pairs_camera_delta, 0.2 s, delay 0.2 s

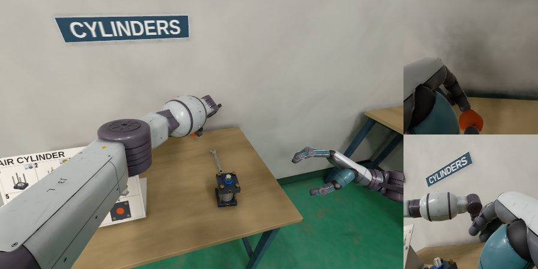R 347 133 571, -90 39 20, -30 -88 36, 88, tips 21 4 153, 30 112 155, 6 112 154. L -50 -5 991, 0 79 61, 77 39 -50, 13, tips 25 -34 133, 26 -80 135, 9 -56 78. Base. Camera 1506, 0 -79 -61

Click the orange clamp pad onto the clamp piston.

R: position x=+0 y=+0 z=+0 grip=+1 thumb thumb_x=+0 thumb_y=+0 thumb_z=+0 index index_x=+0 index_y=+0 index_z=+0 middle middle_x=+0 middle_y=+0 middle_z=+0 | L: position x=+3 y=-5 z=-15 rotation rx=+0.0 ry=+0.6 rz=+0.5 grip=-13 thumb thumb_x=+0 thumb_y=-11 thumb_z=-5 index index_x=+2 index_y=+14 index_z=-6 middle middle_x=+0 middle_y=+0 middle_z=+0
